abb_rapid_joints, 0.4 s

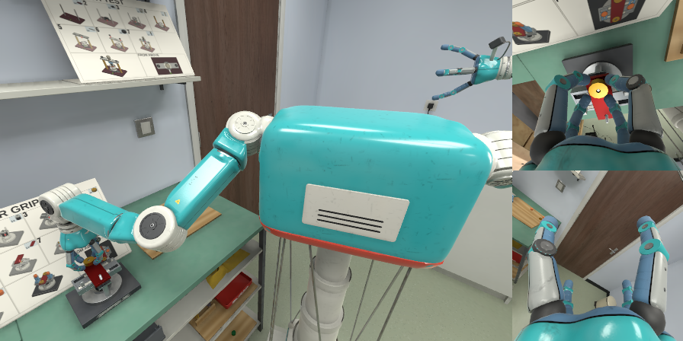R joints 43 56 20 120 -64 74 -90, 363 -235 620, 31 94 -14, 94 -33 -8, 126, tips 0 -73 123, 72 0 123, 0 72 123, -72 0 123. L joints -51 23 82 80 -128 99 -77, -244 687 118, 0 1 -100, 98 20 0, 34, tips 0 24 123, 23 0 123, 0 -24 123, -23 0 123. Torso joints 590. Base. Camera -559 65 668, 85 28 -45, 31 -95 1
T_ROB_R: MoveAbsJ [43.0,55.8,20.2,119.9,-64.1,73.8,-90.1], vmax, fine, tool0;
T_ROB_R: g_MoveTo 126.1;
T_ROB_R: Set_thumb [0.0,-72.6,123.2];
T_ROB_R: Set_index [72.4,0.0,123.3];
T_ROB_R: Set_middle [0.0,72.4,123.3];
T_ROB_R: Set_ring [-72.4,0.0,123.3];
T_ROB_L: MoveAbsJ [-50.6,23.4,82.4,80.1,-127.9,98.7,-76.5], vmax, fine, tool0;
T_ROB_L: g_MoveTo 33.7;
T_ROB_L: Set_thumb [0.0,23.6,123.2];
T_ROB_L: Set_index [23.4,0.0,122.9];
T_ROB_L: Set_middle [0.0,-23.6,122.8];
T_ROB_L: Set_ring [-23.3,0.0,123.1];
Set_torso [589.5];
Set_base [0.0,0.0,0.0];

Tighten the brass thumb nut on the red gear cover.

T_ROB_R: MoveAbsJ [42.7,55.7,20.4,120.0,-64.2,73.8,-90.2], vmax, fine, tool0;
T_ROB_L: MoveAbsJ [-46.3,23.0,87.3,80.0,-133.7,102.1,-27.8], vmax, fine, tool0;
T_ROB_L: g_MoveTo 33.9;
T_ROB_L: Set_thumb [0.0,23.2,123.2];
T_ROB_L: Set_index [22.9,0.0,122.9];
T_ROB_L: Set_middle [0.0,-24.0,122.8];
T_ROB_L: Set_ring [-23.9,0.0,123.0];
Set_torso [590.9];
Set_base [0.1,0.0,0.0];
